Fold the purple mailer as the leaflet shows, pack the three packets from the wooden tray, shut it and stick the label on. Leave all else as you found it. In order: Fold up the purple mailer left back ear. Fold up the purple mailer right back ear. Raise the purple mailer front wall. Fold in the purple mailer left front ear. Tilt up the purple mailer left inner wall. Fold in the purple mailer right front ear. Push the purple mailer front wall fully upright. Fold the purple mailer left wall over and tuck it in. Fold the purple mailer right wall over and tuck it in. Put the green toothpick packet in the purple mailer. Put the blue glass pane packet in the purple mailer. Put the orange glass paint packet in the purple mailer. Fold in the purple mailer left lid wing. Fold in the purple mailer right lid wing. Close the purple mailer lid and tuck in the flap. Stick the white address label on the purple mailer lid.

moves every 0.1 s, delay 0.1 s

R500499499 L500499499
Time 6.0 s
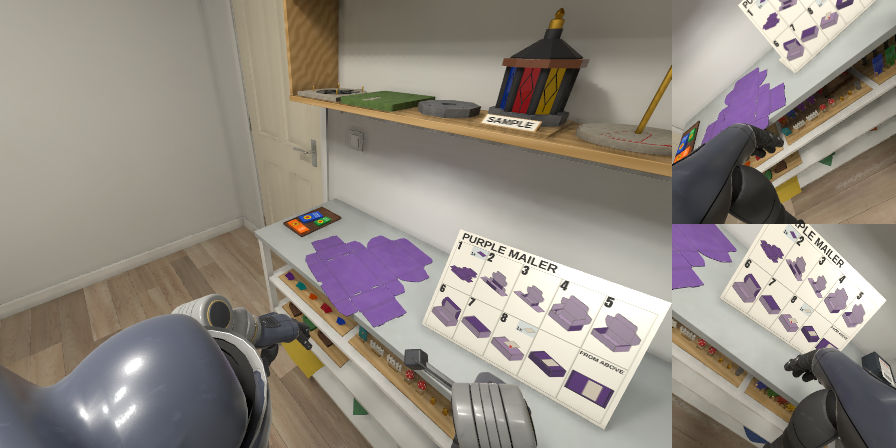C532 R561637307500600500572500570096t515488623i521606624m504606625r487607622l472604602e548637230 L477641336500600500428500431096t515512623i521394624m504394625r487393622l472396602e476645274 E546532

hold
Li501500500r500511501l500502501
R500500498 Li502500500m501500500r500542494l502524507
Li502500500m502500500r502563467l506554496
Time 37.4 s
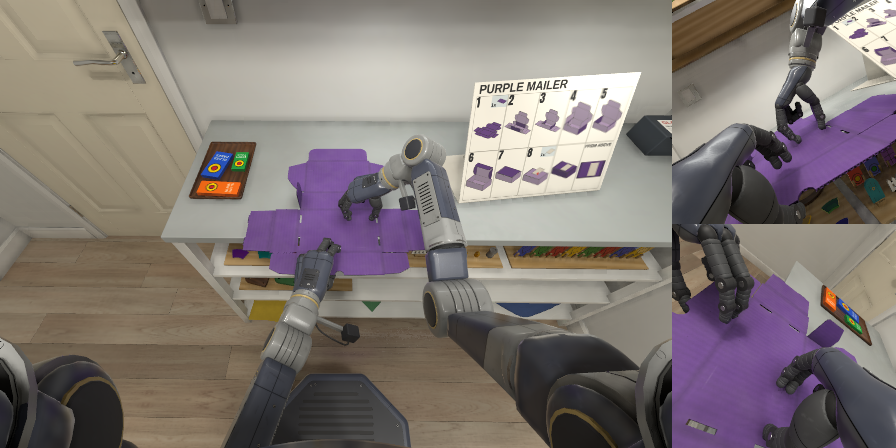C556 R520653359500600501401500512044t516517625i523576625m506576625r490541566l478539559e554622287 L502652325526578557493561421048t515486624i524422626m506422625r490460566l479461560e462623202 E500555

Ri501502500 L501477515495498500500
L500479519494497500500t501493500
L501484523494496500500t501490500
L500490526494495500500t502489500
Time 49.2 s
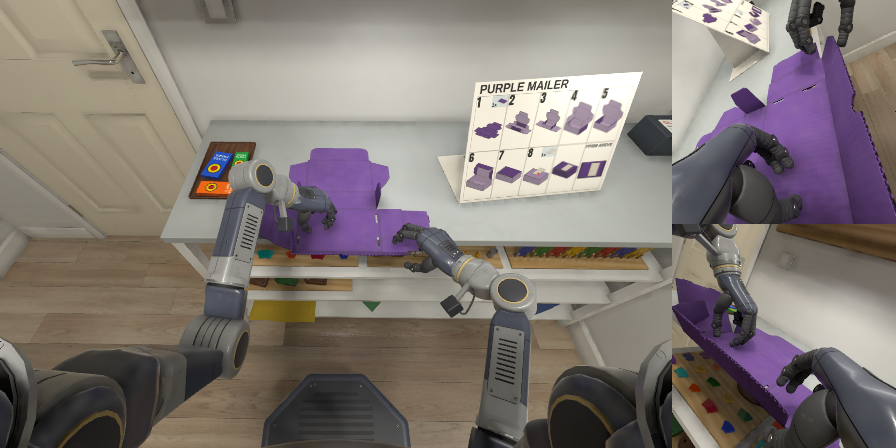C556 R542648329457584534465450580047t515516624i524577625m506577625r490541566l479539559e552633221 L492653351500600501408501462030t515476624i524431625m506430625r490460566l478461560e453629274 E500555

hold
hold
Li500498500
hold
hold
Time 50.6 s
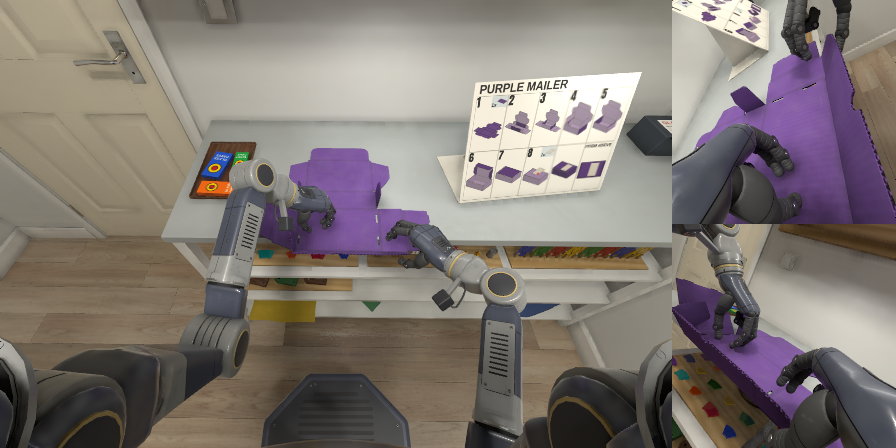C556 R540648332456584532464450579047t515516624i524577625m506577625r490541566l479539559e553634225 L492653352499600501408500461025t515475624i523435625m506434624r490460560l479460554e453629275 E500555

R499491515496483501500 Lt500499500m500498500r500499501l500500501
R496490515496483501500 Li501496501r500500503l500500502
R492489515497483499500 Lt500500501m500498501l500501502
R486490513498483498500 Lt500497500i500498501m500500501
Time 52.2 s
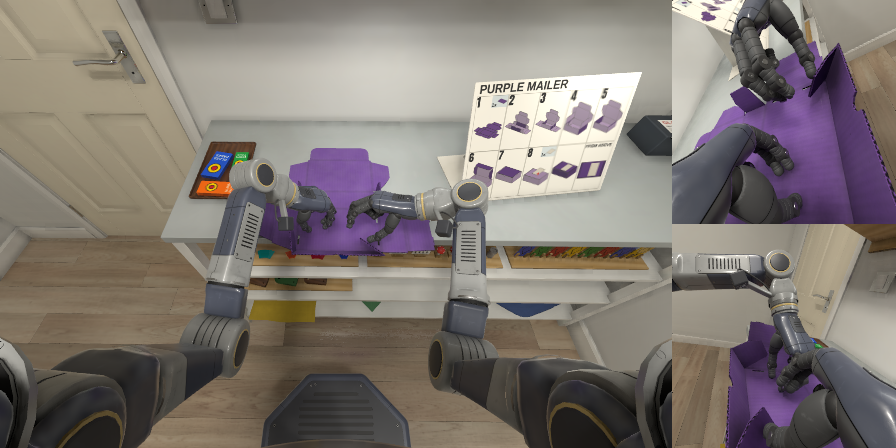C556 R521641341446583487423458547044t516518625i524577625m506577625r490541566l479539560e555632267 L492653351499600500408500462027t516475624i523434625m506433624r490459561l478460555e453629275 E500555

R541490513508504490500t499498500 Lt499498500r500500501l501500501
R533492510505501492500 Li500497501m500498501
R516496505502500496500t499499500 Lt499499501r500500502l501501502
L500513497500500499500t500497500i500498501m500500501
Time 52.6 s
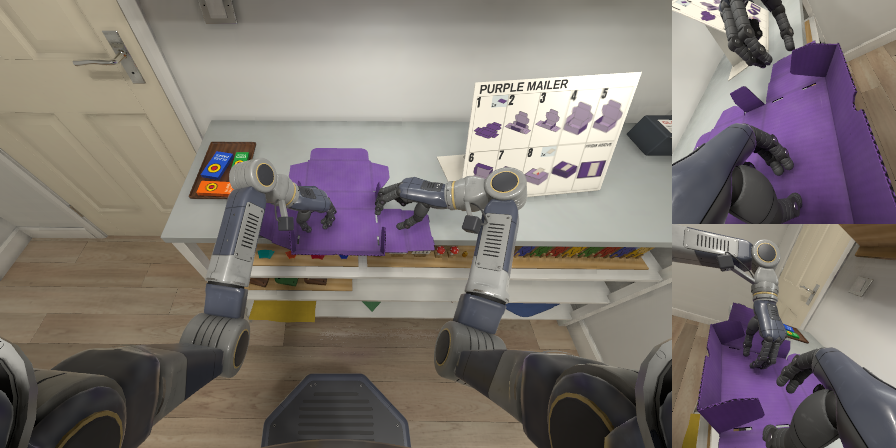C556 R537636346457590501421462548046t515517624i524577625m506577625r490541566l479539560e559631271 L492653351499600500408499461027t516475624i523434624m506432624r490459561l479460555e453629275 E500555

hold
Lt500498500
Lm500499500
R500499502500499499500t500504500i500497500m500497500 L500512497t500499501i501496501
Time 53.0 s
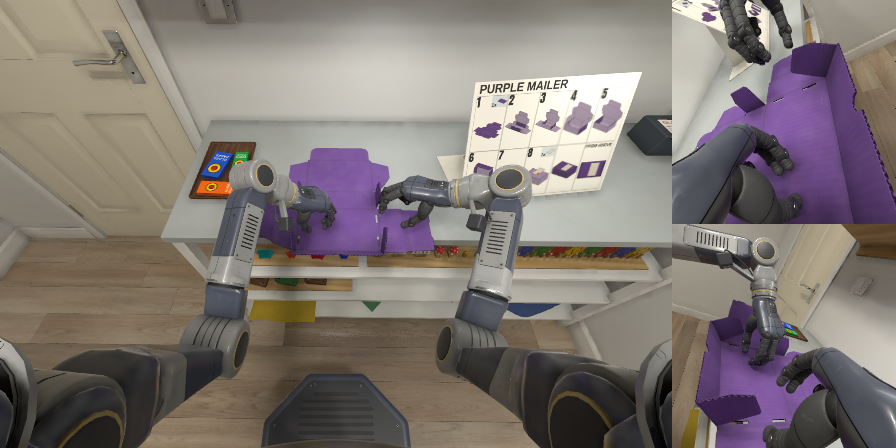C556 R538636346458591501421462548046t515516624i524577625m506577625r490541566l479539560e559630271 L492653351500600501408500461027t516475624i523434625m506432625r490459562l479461556e453629275 E500555

R500494512500494495500t500505500i500496500m500496500 L501504497t499508502i501488503m500490502r500501501l500500501
R501489522501489491500t500505500i500496500 L503497497499502499500t500522502i501474503m500474502r500500502l500500502
R502486526502487489500t500504500i500496500m500496500e505475541 L506494496500506499500t500535499i502464500m500471501r500500502
R501486524502487488500t500501500i500499500m500499500 L508495495500509500500i500470497m500472498r500500502l500500502
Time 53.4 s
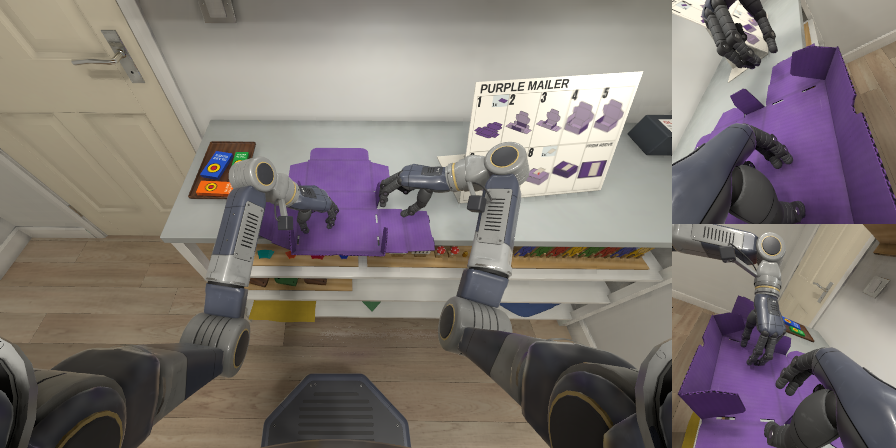C556 R539633352466594498413470538038t515521624i524573625m506573625r490541566l479539560e561626278 L492652350500600500407500464059t515489626i524416628m506414627r490459564l479461558e453629274 E500555

R496491523502487488500t500508499i500497500m500497500r500500499l500500499 L509495495500510500500t500517497i499484496
R492498524501487488500t500502500r500500501l500499500 L510496495500511499500i499495498r500500501
R488504524501487488500t501508498i500496499m500496499r500500499l500500499 L510498496501511499500m500498500r500500501
R486508524502487489500t500498500i500499500m500499500r500500501l500500501 L509500497500510500500
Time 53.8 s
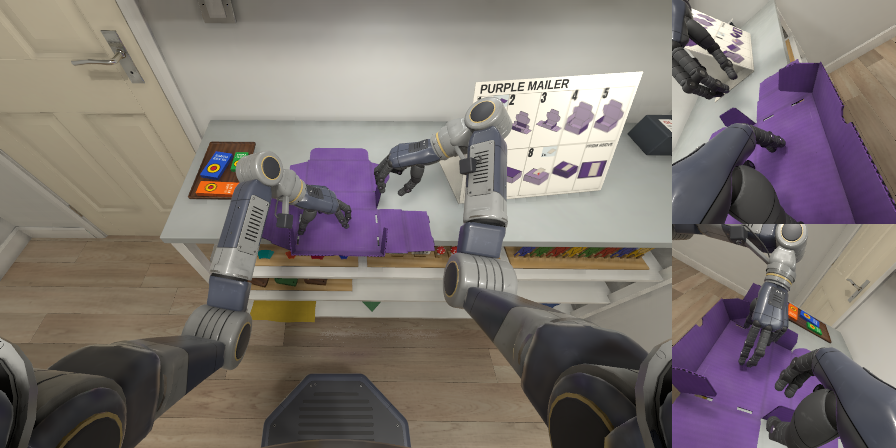C556 R537631363485599494403486519030t515525624i524570625m506570625r490540566l479539559e562614294 L497651348500600500402500479096t515512623i523397625m506394625r490459565l478461559e454628277 E500555

R488513521502488490500m500500501 L506506497500507500500
R490518516502491492500i500501501m500501501 L503512497500504500500
R494522508501495496500t500498501 L502514498
R498522501501498499500 L500513498
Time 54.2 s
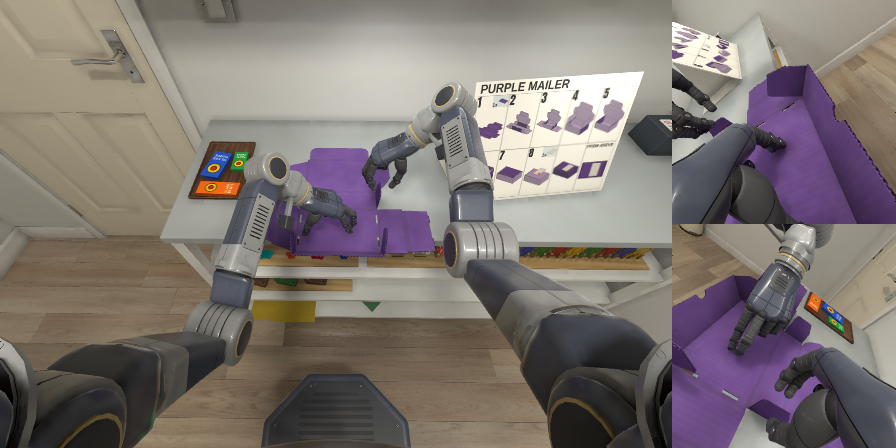C556 R533638372499600494400499503031t515524624i524570625m506570625r490540566l479539560e561603303 L499653348501600501401501488096t515513623i523399626m506394625r490459566l478461559e455627278 E500555

R500514500 L500513498
R501506500 L500512498i500495498
Li501494498
Li501493498
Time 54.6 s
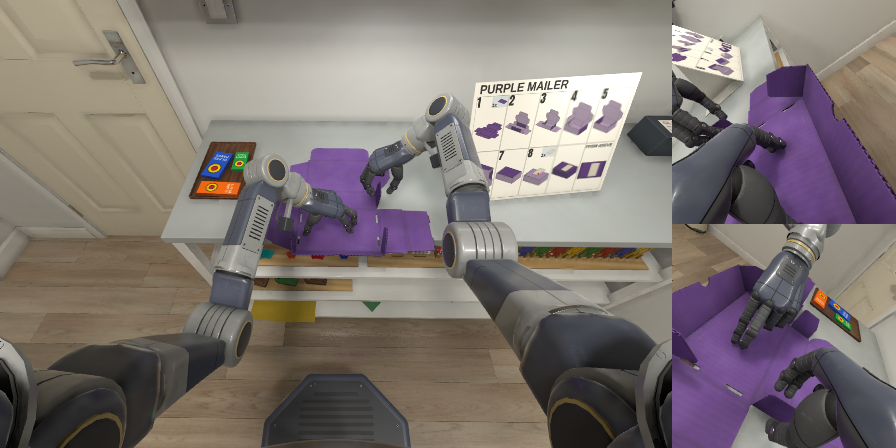C556 R533643373500600495400500502031t515523625i524570625m506570625r490540566l479539560e560603304 L500654349503600502401503488096t515513623i523399626m507395624r490459566l478461559e454627278 E500555

Lt501498501i501493498m499498502
R500500500 Li500498499
Li500501501m499497502
Rt500506500i500495500m500495500
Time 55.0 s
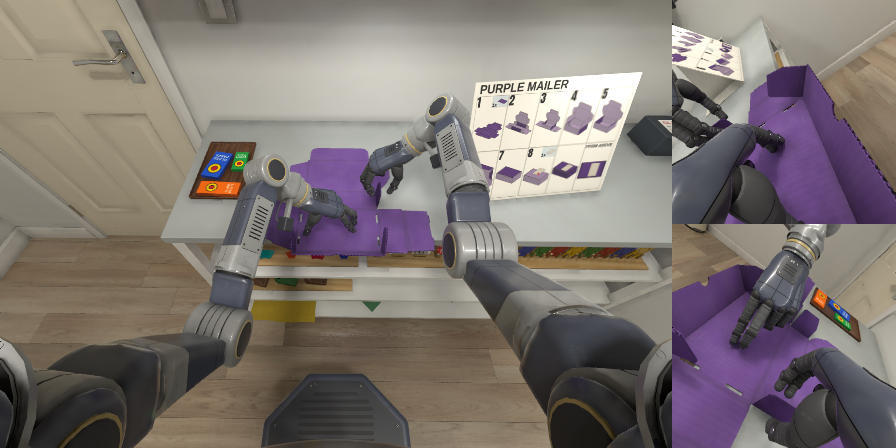C556 R533643373500600495400500502031t515523625i524570625m506570625r490540566l479539560e560603304 L500654349503600502401503488096t515513623i524394624m507395625r490459566l478461559e455627278 E500555

Lt500498501
Rt500506500i500494500m500495500 Lm499496501
Rt500505500i500494500m500495500 Lt500497501
Rt500504500i500494500m500495500
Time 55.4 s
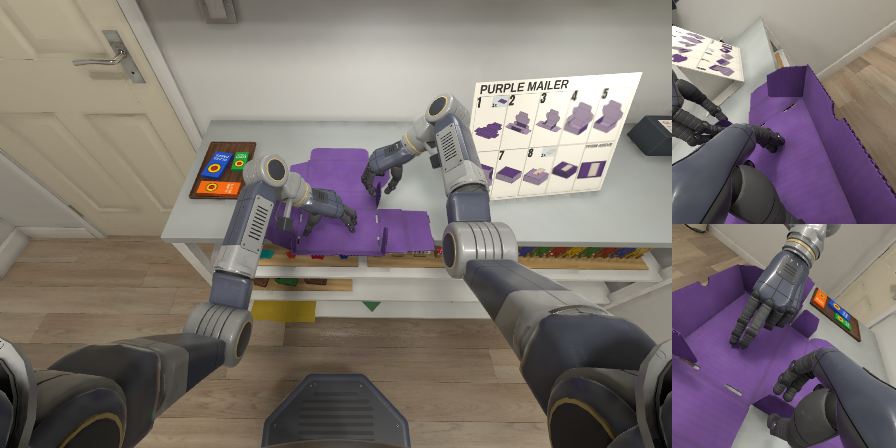C556 R533643373500600495400500502020t515530625i524564626m506564625r490540566l479539560e560603304 L500654349503600502401503488096t515513623i524394624m507395625r490459566l478461559e455627278 E500555

Rt500505500i500494500m500495500
Rt500505500i500494500m500495500 Lm498495501
Rt500505500i500494500m500495500
Rt500505500i500494500m500495500
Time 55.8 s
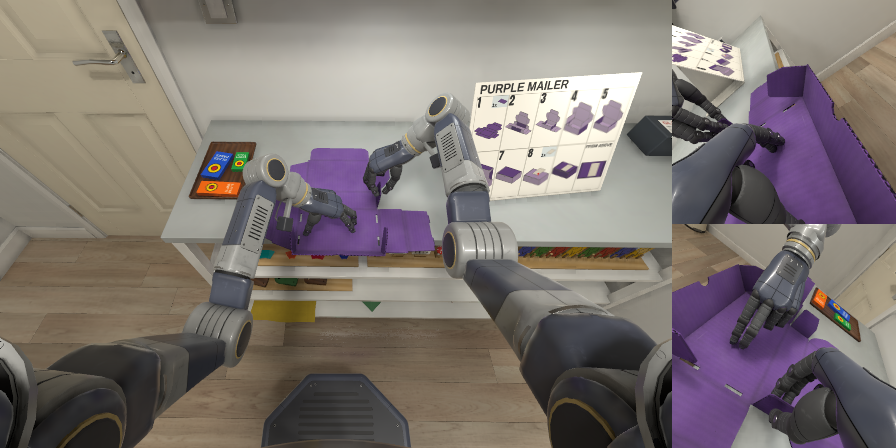C556 R533643373500600495400500502007t515535625i524557626m506558625r490540566l479539560e560603304 L500654349503600502401503488096t515512623i524394624m507395625r490459566l478461559e455627278 E500555

Rt500505500i500495500m500495500
Ri500498500m500495500 Lm498495501
Rt501513495i498493497m500495497r500500498l500500499
Rt503525489i496487494m499491494r500500497l500500497
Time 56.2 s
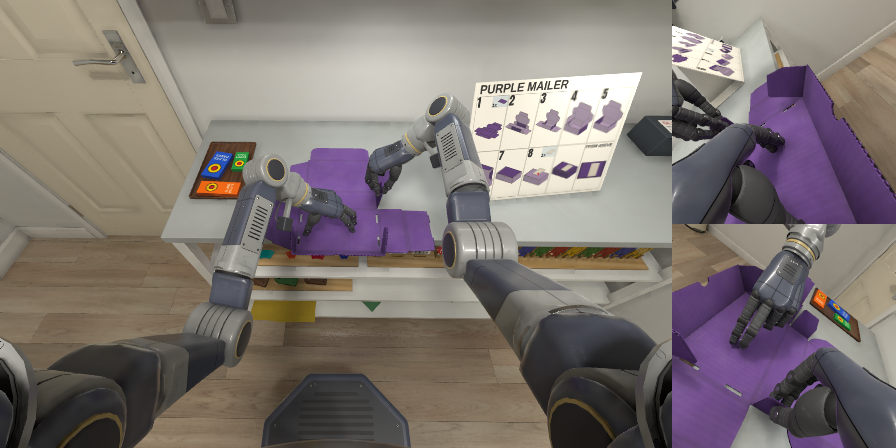C556 R533643373500600495400500502000t515538625i524553626m506553626r490540566l479539560e561603304 L500654349503600502401504488096t515512623i524394624m507394626r490459566l478461559e455627278 E500555

Rt504534482i495483491m498487491l501500497 Lm498494500
R500499498504500500500t504532483r500500497
R500498494511500500500i495482492m500485492r500500497l501501497
R500498489516500500500t504533483m503487493
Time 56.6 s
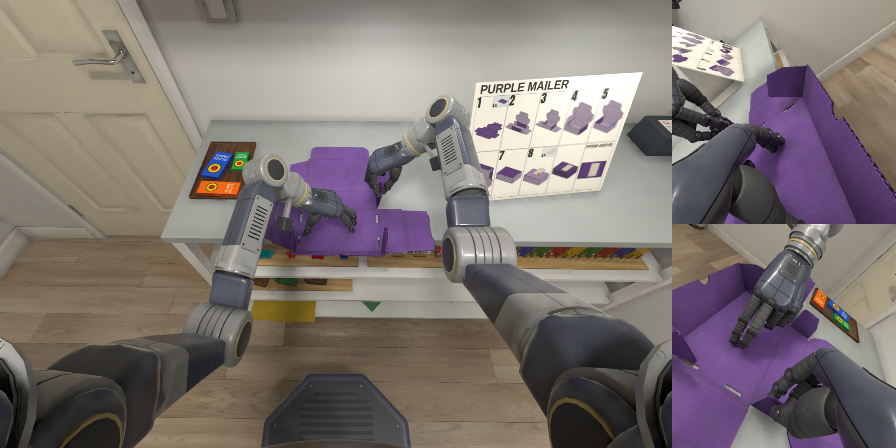C556 R533643372500600500400500502000t516540624i527551625m502552624r490540563l479539557e561605303 L500654348503600502401504488096t515512623i524394624m507394626r490459566l478461559e455627278 E500555

R500498486518500500500r500500497l500500498
R500499485518500499500i496481491r500500497l500500498
R500500483517500499500m504485491l500500498
R500502481516500500500t505532483r500501497l500501498
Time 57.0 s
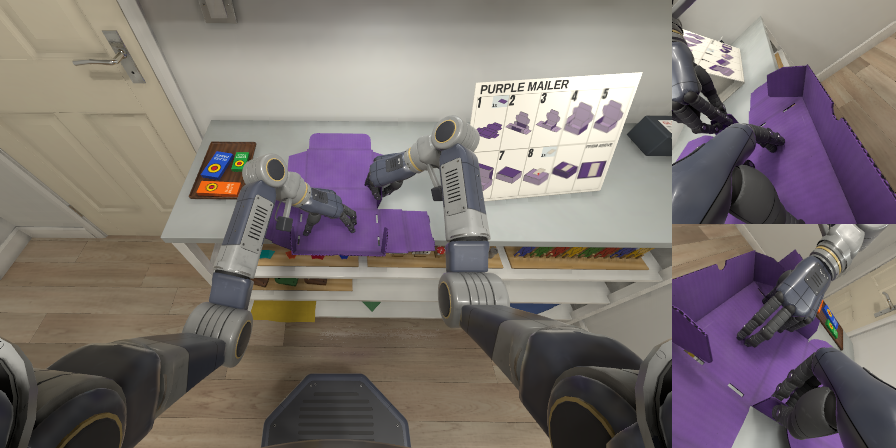C556 R533642368501596527400500502000t514540624i523552626m501552625r491540559l479540554e560619289 L500654348503600502401504488096t515512623i524394624m507393626r490459566l478461559e455627278 E500555

R500505478514500500500 Lm497496500
R500505481509500500500m501487492l500501499 Lt501499500
R499505489503499500500m500488493r499501499l500501499 Lm497501501
Lm497502501
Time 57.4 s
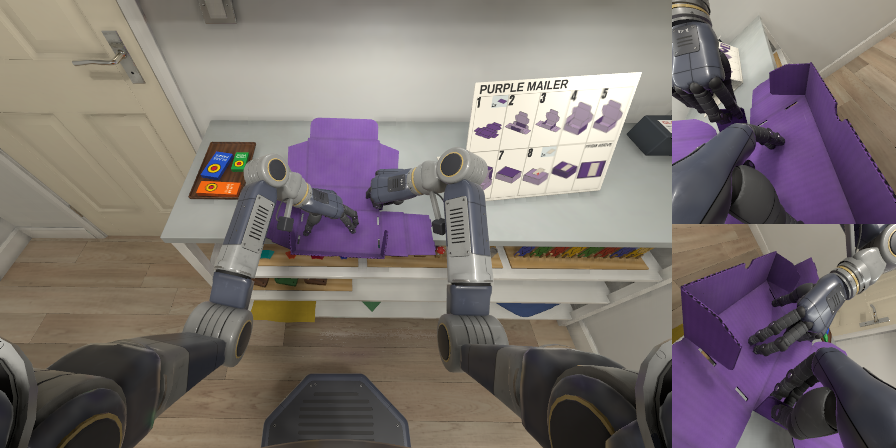C556 R533642361501589545400500503000t515540624i524552626m505551624r491541557l479541552e559629274 L500654348502600501401503489096t514513623i524394624m507388624r490459566l478461559e454627279 E500555

R499503498 Lt502498501m497504501
Rm497490495r500501499 Lm497505501
Lt502497501m497506501
Lm497506502
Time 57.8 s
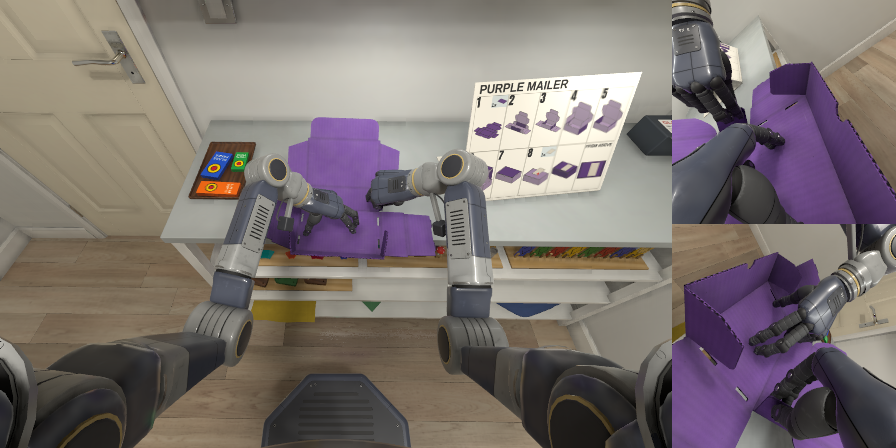C556 R533642361501589545400500502000t515540624i524552626m506552624r490542556l478542551e559629274 L500654348502600501401502489096t515514623i524394624m507389624r490459566l478461559e454627279 E500555

Rm499488494 Lt502496501m497507503
Lm497508503
Lm497509503
Rt506533483m503487493 Lt502495501m497510503
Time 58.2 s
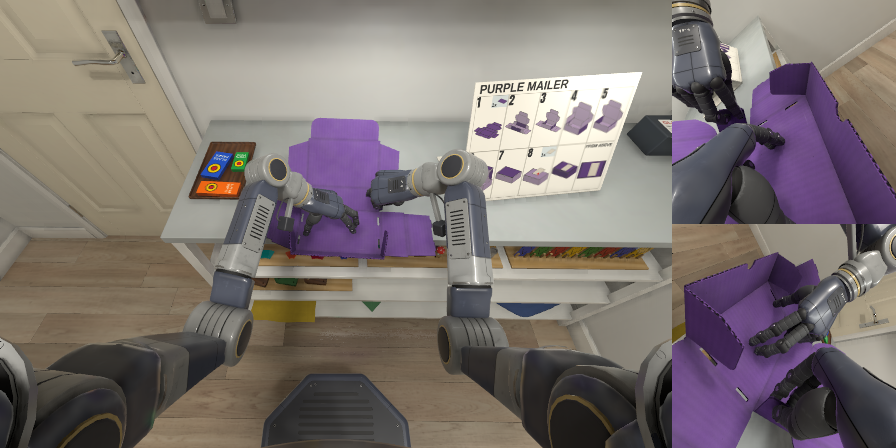C556 R533643361501589545400500502000t514540624i524552626m501551624r490543556l478542551e559629274 L500654348502600501401502489096t515514622i524394624m506388624r490459566l478461559e454627279 E500555

Lt502495502m497511504
Ri495481490m501488493 Lt502494502m497512504
Rt504533483m497490495 Lm497513504
Lm497514503
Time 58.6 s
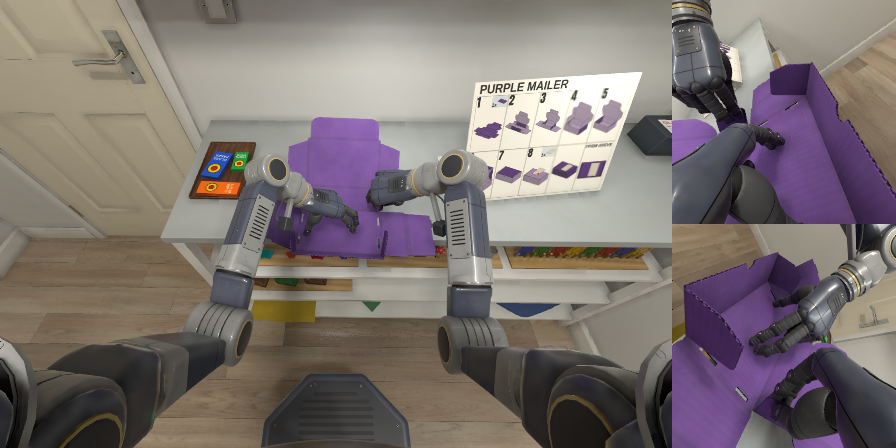C556 R533642361501589545400500502000t515540624i523552626m509551624r490543556l478542551e559629274 L500654348503600501401503489096t515513623i524394624m506389625r490459566l478461559e454627279 E500555

Lt502494501m497515502
Lm497516502
hold
Lt502495501m498517503
Lt502495501m498518503
hold
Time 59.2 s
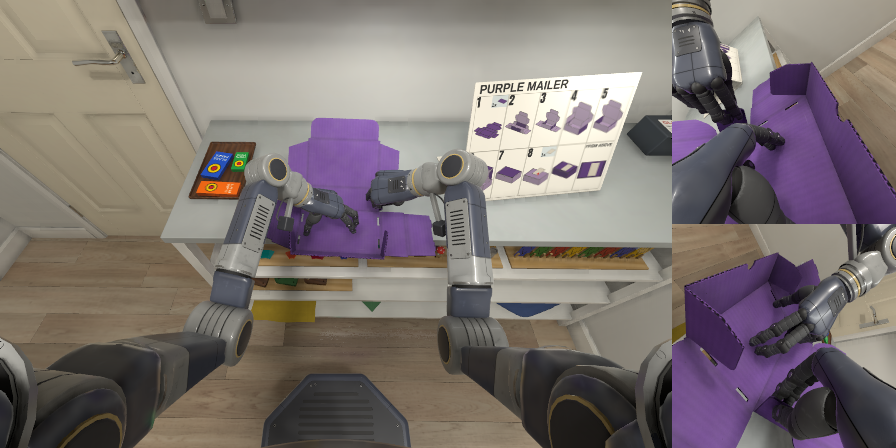C556 R533643361501589545400500502000t514540624i522552626m506552625r490543556l478542551e559629274 L500654348502600501401503489096t515513622i524394624m506390624r490459566l478461559e454627279 E500555

Lm498519503
hold
Lm498520503
Lt501495501m498521503
hold
Lm498521503
Lm499522503
Lt501495501
hold
Lt500495501m499521502
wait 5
Lt499494501
R499503495499500501500t506529486i497482492m500491495
R500506488499501503500t506527488i497483493m500492496
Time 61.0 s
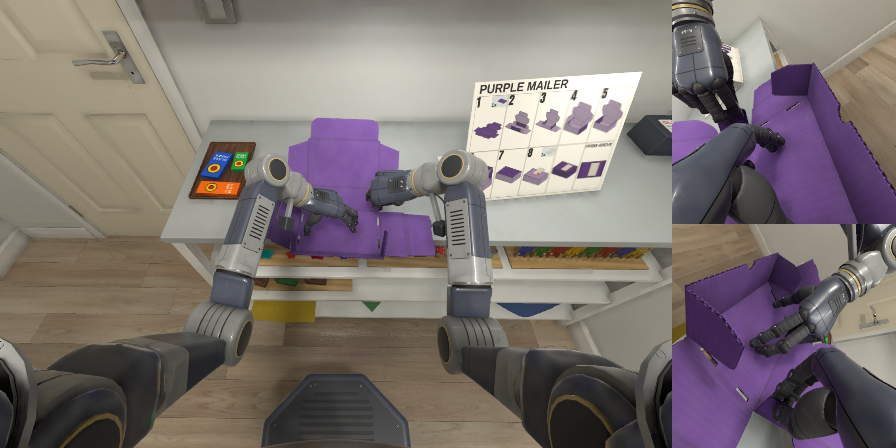C556 R533643361501589545400500502000t514540624i522552626m506552625r490543556l478542551e559629274 L500654349503600502401503489096t516512622i524394624m506394625r490459566l478461559e454627279 E500555

R501508483497501506500t505525489i497484493m499493497
R500510482494500508500t505524490i497485493
R499512485490499510500t505523490m499494497
R499514489487498510500t507523491i497487494
